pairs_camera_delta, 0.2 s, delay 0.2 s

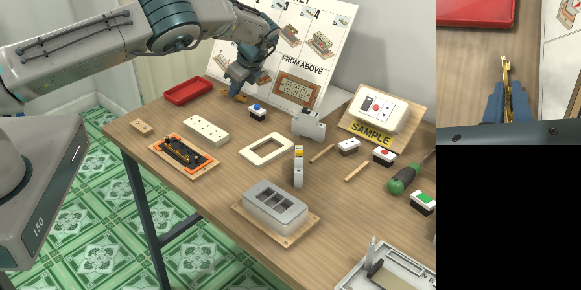R 46 -152 1182, -26 53 81, 64 -53 56, 9. Camera 636, -9 -79 -61

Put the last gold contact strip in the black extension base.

position x=-22 y=-5 z=-48 rotation rx=-3.3 ry=-22.1 rz=-18.7 grip=-3
